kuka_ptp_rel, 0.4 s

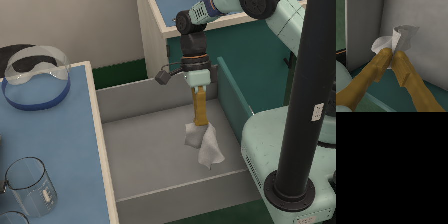R joints -39 42 92 22 69 -59, 214 224 169, -48 7 -87, 87 -6 -49, 2. Torso joints 580. Camera -449 408 889, 70 -11 -71, -23 -97 -7

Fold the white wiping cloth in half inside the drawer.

PTP_REL {A1 2.52, A2 -3.48, A3 3.12, A4 2.67, A5 -4.81, A6 -3.90}
GRIP(5.5)
